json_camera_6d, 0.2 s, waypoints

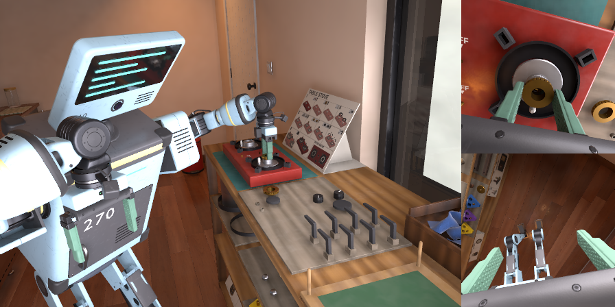R -239 166 696, 8 94 33, -60 31 -74, 110. L 145 3 1416, 8 94 33, 25 30 -92, 43. Base. Camera 1479, -8 -94 -33
{"right": {"position": [-0.239, 0.166, 0.696], "rotation": [0.795, 0.143, -0.590, -0.601, 0.312, -0.736], "gripper": 0.110}, "left": {"position": [0.145, 0.003, 1.416], "rotation": [0.966, -0.153, 0.209, 0.247, 0.302, -0.921], "gripper": 0.043}, "base": [0.000, 0.000, 0.000]}

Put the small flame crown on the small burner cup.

{"right": {"position": [-0.240, 0.165, 0.697], "rotation": [0.795, 0.143, -0.590, -0.601, 0.312, -0.736], "gripper": 0.110}, "left": {"position": [0.145, 0.004, 1.418], "rotation": [0.967, -0.154, 0.203, 0.242, 0.305, -0.921], "gripper": 0.033}, "base": [0.000, 0.000, 0.001]}
